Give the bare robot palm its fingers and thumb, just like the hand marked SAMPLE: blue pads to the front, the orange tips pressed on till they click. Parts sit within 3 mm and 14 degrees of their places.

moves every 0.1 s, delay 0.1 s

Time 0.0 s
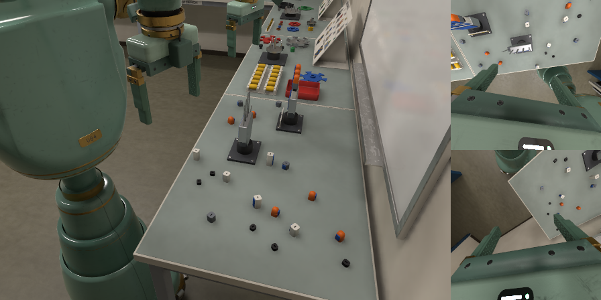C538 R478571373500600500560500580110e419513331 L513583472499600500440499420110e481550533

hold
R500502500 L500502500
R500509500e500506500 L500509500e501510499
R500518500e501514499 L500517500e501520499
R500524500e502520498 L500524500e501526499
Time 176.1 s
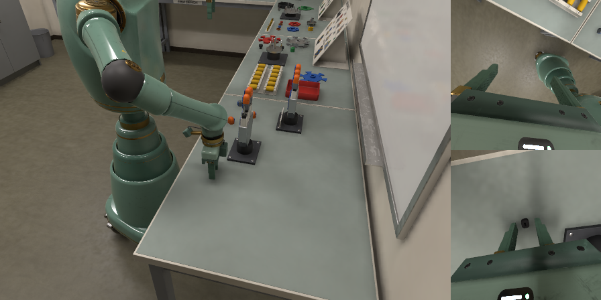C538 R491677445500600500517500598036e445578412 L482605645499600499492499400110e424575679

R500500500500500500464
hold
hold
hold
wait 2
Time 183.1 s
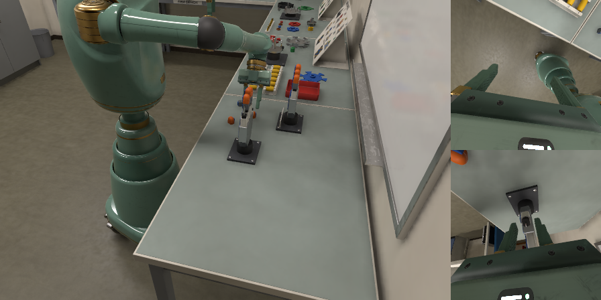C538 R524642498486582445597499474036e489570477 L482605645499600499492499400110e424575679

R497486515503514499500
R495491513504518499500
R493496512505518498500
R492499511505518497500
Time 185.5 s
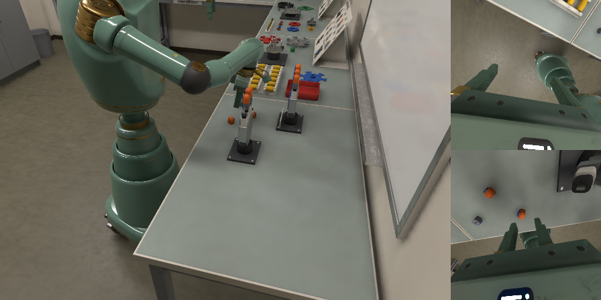C538 R512654519483598504471499404036e478598459 L482605645499600499492499400110e424575679

R497508505499518495500e497504496
R497508505499518496500e497503497
R496508505498518496500e498502499
R495508505498518496500e499502500
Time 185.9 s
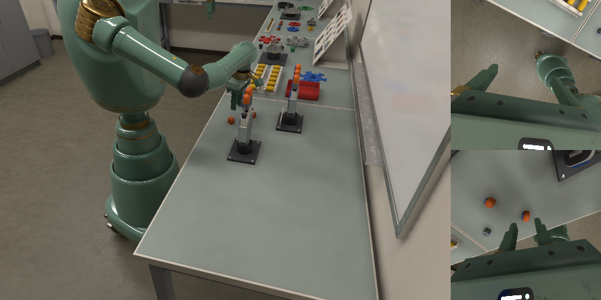C538 R510658521491599505447500415036e477600457 L482605645499600499492499400110e424575679

R496508505497518496500e501500501
R496508505497518497500e502500503
R496508506497518497500e502498504
R494510507497516497500e503498506
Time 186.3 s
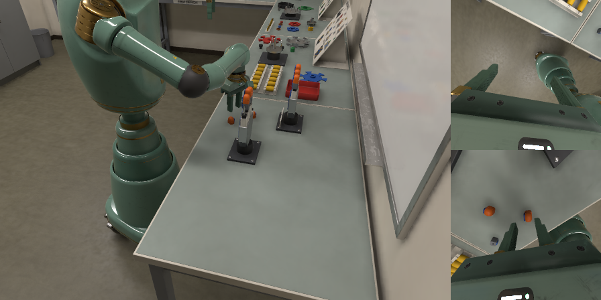C538 R509662523497600502426499432036e478600458 L482605645499600499492499400110e424575679

R493511508498512498500e503499507
R495507506499507499500e502500505
hold
hold
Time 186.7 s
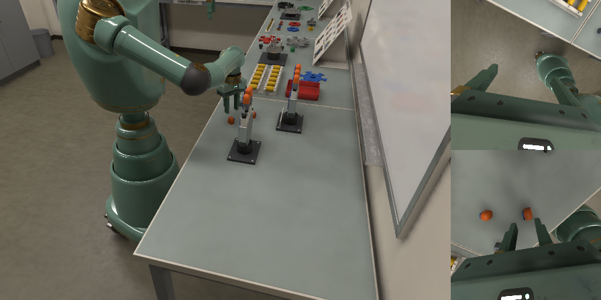C538 R507665526500600500419500442036e479599461 L482605645499600499492499400110e424575679

hold
hold
R498510497500499500500
R498520494500498500500
R498523495
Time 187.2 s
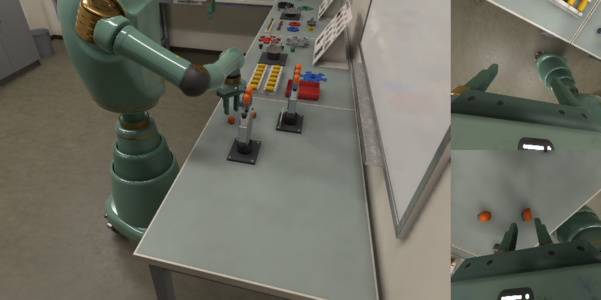C538 R507669525500600500420500440036e477601460 L482605645499600499492499400110e424575679

R499520497500499500500
R500515499
R500511499
hold
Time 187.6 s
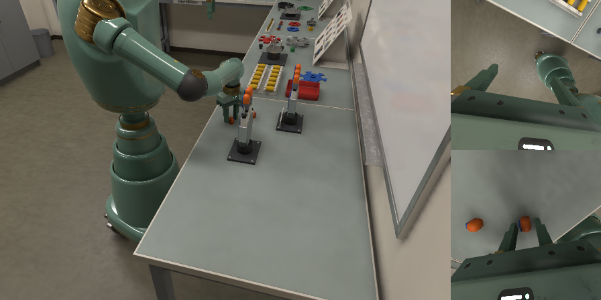C538 R507676524500600500420500440036e476605461 L482605645499600499492499400110e424575679

R499501500
hold
R499500500500500500464
hold
